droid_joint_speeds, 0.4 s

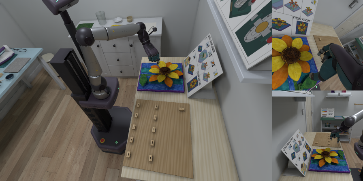R joints -46 7 -5 96 -37 77 95, 439 189 212, 0 1 -100, 71 -70 -1, 44, tips 15 7 125, 15 87 125, 7 44 74, -10 41 65, -22 39 59. Torso joints 555. Base. Camera 514 -606 883, -18 60 -78, 98 16 -11

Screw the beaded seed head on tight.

[0.00, -0.03, 0.01, 0.03, -0.01, -0.02, -0.01, 0.55, 0.000, 0.000, 0.000, 0.000, 0.000, 0.000, 0.000, 0.000, 0.000, 0.000, 0.000, 0.000, 0.000, 0.000, 0.000, 0.000, 0.000, 0.000, 0.000]
